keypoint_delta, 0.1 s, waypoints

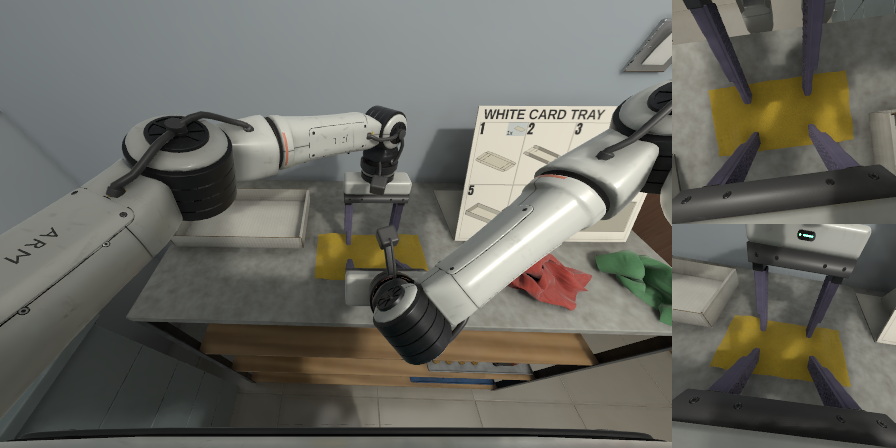R 81 435 263, 1 72 70, 100 0 -1, 88. L 80 442 343, 0 99 -16, -100 0 1, 89. Base. Head 0 49. Camera 1355, 0 75 66, 100 0 0

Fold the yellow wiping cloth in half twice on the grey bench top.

R500507501500503498500501498 L500506499500500501500500503 B500500500 E501500
